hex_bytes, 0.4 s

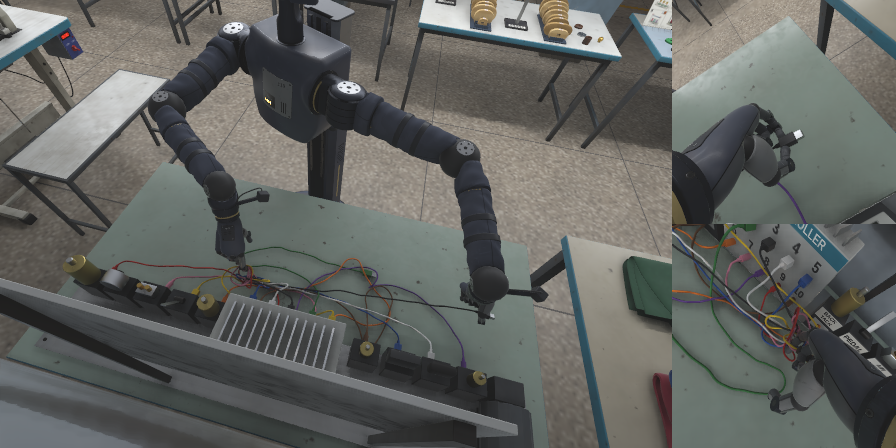R -205 801 444, 14 97 18, 2 17 -98, 43, tips 16 7 118, 15 86 120, 6 43 74, -10 41 66, -22 40 59. L 422 809 281, 12 90 -43, -32 -37 -87, 5, tips 18 -33 106, 18 -60 108, 7 -46 62, -10 -43 55, -22 -42 50. Base. Camera 862, 4 82 57, 100 -5 0

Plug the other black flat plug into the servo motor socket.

87D7FD8048008008008DC800800800800800800800800800800800800800800800800800800800800800FFF800800800800800800800800800800800800800800800800800800
